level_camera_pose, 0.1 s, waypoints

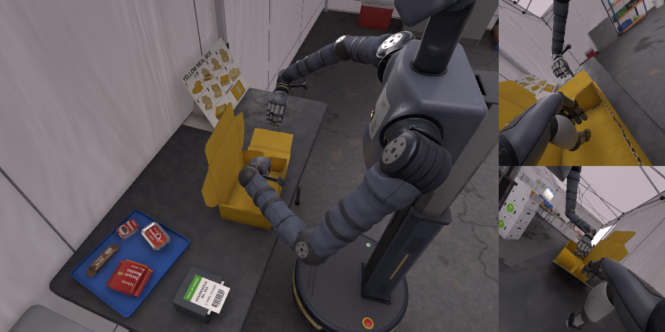R 107 913 1107, -14 86 -50, -24 -52 -82, 85, tips 15 -3 124, 21 96 126, 3 97 126, -13 98 122, -28 98 105. L 37 936 810, 8 96 26, -27 28 -92, 16, tips 15 -31 124, 21 -62 125, 4 -63 125, -12 -63 121, -27 -65 110. Base. Camera 1759, -2 73 68, 100 3 0
R527728527486586450476448418085t500500500i500500500m500500500r500500500l500500500 L509734453508596526473528408016t500500500i500500500m500500500r500500500l500500500 B500500500

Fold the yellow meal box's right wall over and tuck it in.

Rt500502500i500499500m501499500r500498500l500493502 L509734453508596527473528408018t500503500i500498500m500498500r500498500l500498500
